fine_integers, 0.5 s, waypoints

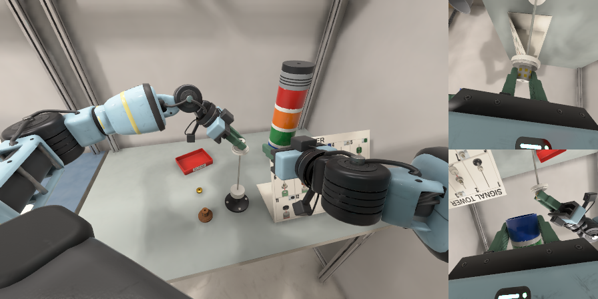R 508 62 363, 76 56 -34, -59 80 -1, 55. L 570 180 302, 32 -65 -69, 90 44 0, 24. Base. Head 25 37. Camera 134 36 622, 72 34 -61, 42 -91 0
50813,6244,36276,-6138,18445,4183,5467,56964,18006,30232,12649,20393,-5393,2449,0,0,0,4345,6501

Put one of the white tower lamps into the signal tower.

50786,6250,36333,-6136,18431,4185,4477,56971,17856,17025,12562,20434,-5370,17,7,-11,-1,4317,6502
